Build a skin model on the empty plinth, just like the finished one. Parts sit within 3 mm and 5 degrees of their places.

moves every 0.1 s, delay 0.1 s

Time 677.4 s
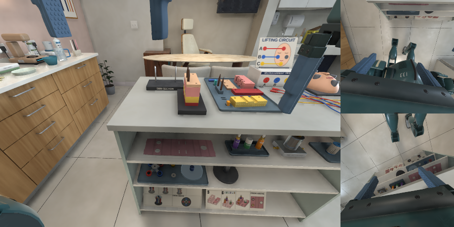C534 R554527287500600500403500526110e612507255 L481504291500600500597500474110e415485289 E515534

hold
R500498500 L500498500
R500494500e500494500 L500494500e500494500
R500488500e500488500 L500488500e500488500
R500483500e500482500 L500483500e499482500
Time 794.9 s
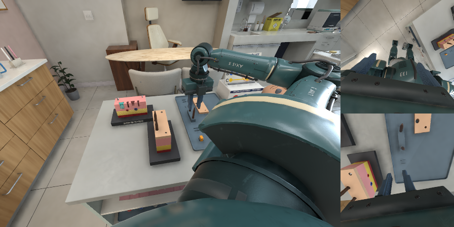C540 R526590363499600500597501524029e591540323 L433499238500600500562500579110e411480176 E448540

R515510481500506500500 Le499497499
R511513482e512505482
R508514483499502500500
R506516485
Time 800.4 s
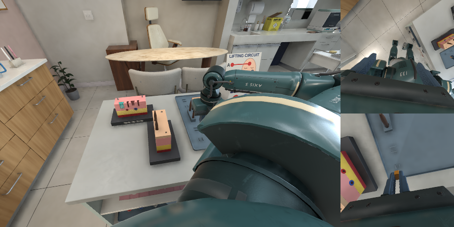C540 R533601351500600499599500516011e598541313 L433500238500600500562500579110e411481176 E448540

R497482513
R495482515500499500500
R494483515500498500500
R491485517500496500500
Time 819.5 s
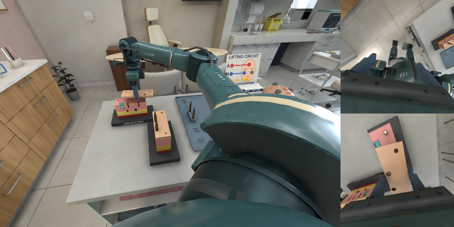C540 R456590392501600499491501600056e520541354 L433501238500600500562500579110e411481176 E448540

R483502495501492500500
R486502496500495500500
R489503498500497500500
R492503499
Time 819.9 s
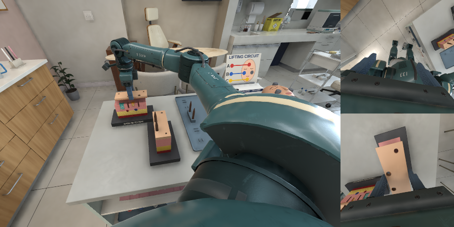C540 R450591391501600500483500598056e515541353 L433501238500600500562500579110e411481176 E448540

R495503499
R498503499
hold
hold
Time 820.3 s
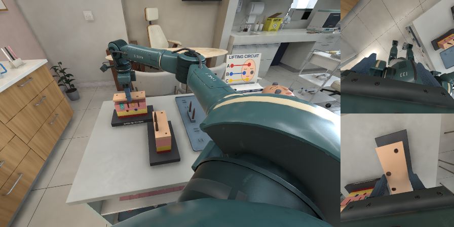C540 R449592390501600500482500598056e514541353 L433501238500600500562500579110e410481176 E448540

R500500500
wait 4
R500501500
R500502500500499500500
R500502500
R500502501
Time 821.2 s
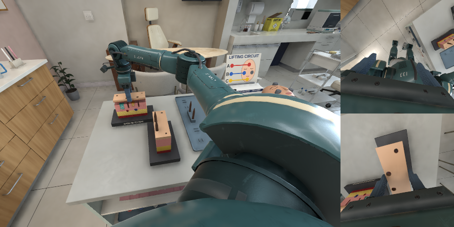C540 R449593390501600500482500598056e514542353 L433501238500600500562500579110e410481176 E448540

R500503501
R499504500
R499504499
R500503499
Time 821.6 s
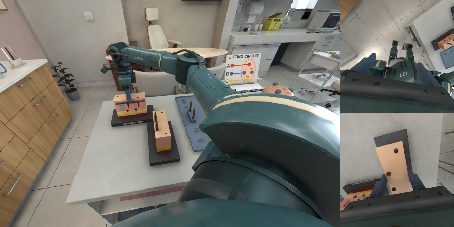C540 R448594390501600500481500598056e513542353 L433501238500600500562500579110e410481176 E448540

R501503500
R501503500
R500503500
R500503500
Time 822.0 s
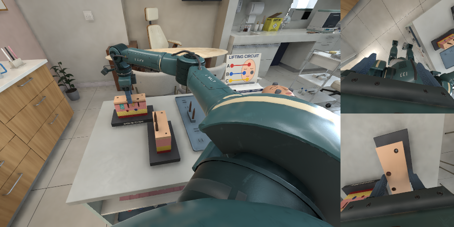C540 R449596390501600500481500598056e514543353 L433501238500600500562500579110e410481176 E448540

R500502500
R500502500
hold
hold
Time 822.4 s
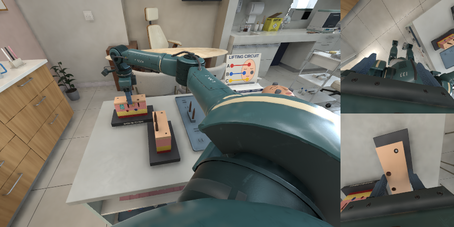C540 R449597390500600500482500598056e513543353 L433501238500600500562500579110e410481176 E448540

R500502500500500500500
hold
hold
R500502500500500500514
R500502500500500500510
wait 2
